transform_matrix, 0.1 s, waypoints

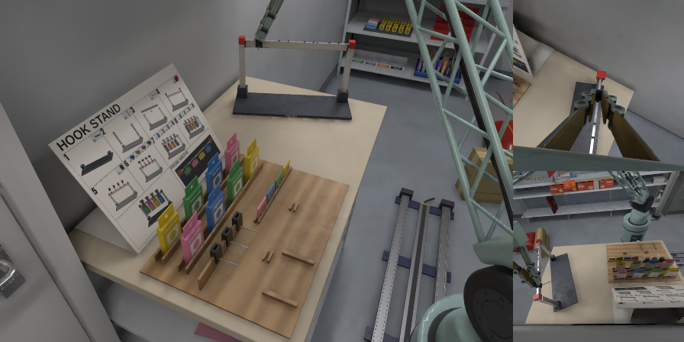R 782 -692 1105, 39 13 -91, 35 -94 1, 14. Base. Camera 293 427 1529, 31 -70 -64, -91 -42 1
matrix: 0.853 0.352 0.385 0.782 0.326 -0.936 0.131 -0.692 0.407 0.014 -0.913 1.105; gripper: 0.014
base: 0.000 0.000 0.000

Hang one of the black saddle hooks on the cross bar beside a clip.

matrix: 0.853 0.352 0.386 0.782 0.326 -0.936 0.131 -0.692 0.407 0.014 -0.913 1.105; gripper: 0.030
